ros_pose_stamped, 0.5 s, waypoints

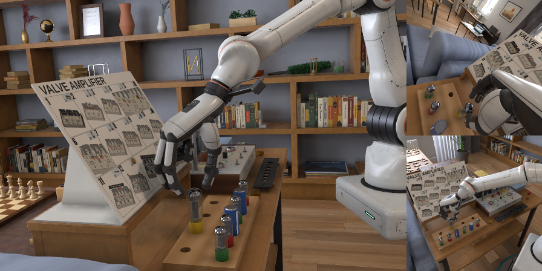R 644 202 907, 0 0 -100, 97 26 0, 44, tips 21 34 176, 34 99 178, 9 99 178, -14 57 94, -30 56 85. Base. Camera 700 1028 1178, -10 -98 -20, -99 12 -6
pose: {position: {x: 0.6438, y: 0.2016, z: 0.9069}, orientation: {x: -0.609, y: -0.793, z: -0.001, w: 0.001}}
gripper: {position: 0.0435}
thumb: {thumb_x: 0.0213, thumb_y: 0.0345, thumb_z: 0.1761}
index: {index_x: 0.0336, index_y: 0.0992, index_z: 0.1779}
middle: {middle_x: 0.0088, middle_y: 0.0995, middle_z: 0.1778}
ring: {ring_x: -0.0139, ring_y: 0.0568, ring_z: 0.0939}
little: {little_x: -0.0303, little_y: 0.0558, little_z: 0.0846}
base: {forward: 0.0000, left: 0.0000, turn_left: 0.000}

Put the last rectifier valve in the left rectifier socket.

pose: {position: {x: 0.6424, y: 0.2022, z: 0.8878}, orientation: {x: -0.609, y: -0.793, z: -0.001, w: 0.000}}
thumb: {thumb_x: 0.0215, thumb_y: 0.0350, thumb_z: 0.1761}
ring: {ring_x: -0.0139, ring_y: 0.0567, ring_z: 0.0932}
little: {little_x: -0.0300, little_y: 0.0558, little_z: 0.0846}
